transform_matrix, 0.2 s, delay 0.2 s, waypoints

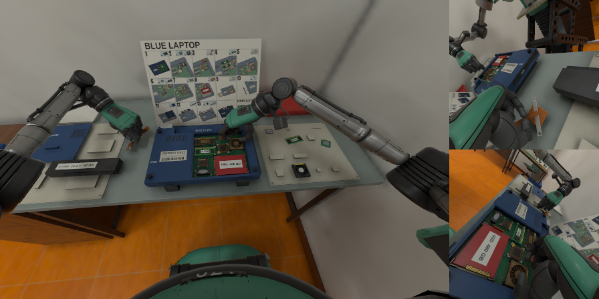R 474 -82 42, -1 4 -100, 16 99 4, 12, tips 18 28 106, 17 66 108, 6 43 75, -10 40 66, -22 39 60. L 537 276 2, -5 -8 -100, 52 85 -10, 0, tips 18 -36 108, 19 -52 108, 7 -45 63, -10 -43 57, -22 -42 51. Base. Head -6 46. Camera 137 -8 453, 59 -7 -80, -10 -100 1
right matrix: -0.988 0.157 -0.011 0.474 0.156 0.987 0.039 -0.082 0.017 0.036 -0.999 0.042; gripper: 0.012; thumb: 0.018 0.028 0.106; index: 0.017 0.066 0.108; middle: 0.006 0.043 0.075; ring: -0.010 0.040 0.066; little: -0.022 0.039 0.060
left matrix: -0.851 0.523 -0.050 0.537 0.526 0.847 -0.083 0.276 -0.001 -0.097 -0.995 0.002; gripper: 0.000; thumb: 0.018 -0.036 0.108; index: 0.019 -0.052 0.108; middle: 0.007 -0.045 0.063; ring: -0.010 -0.043 0.057; little: -0.022 -0.042 0.051
base: 0.000 0.000 0.000
head: -0.100 0.798

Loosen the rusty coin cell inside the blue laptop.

right matrix: -0.995 0.096 -0.003 0.488 0.095 0.994 0.045 -0.065 0.008 0.045 -0.999 0.039; gripper: 0.000; thumb: 0.018 0.034 0.103; index: 0.019 0.060 0.105; middle: 0.006 0.043 0.072; ring: -0.010 0.040 0.064; little: -0.021 0.039 0.058
left matrix: -0.851 0.523 -0.047 0.537 0.525 0.847 -0.079 0.276 -0.002 -0.092 -0.996 0.001; thumb: 0.019 -0.049 0.100; index: 0.022 -0.041 0.100; little: -0.022 -0.042 0.052
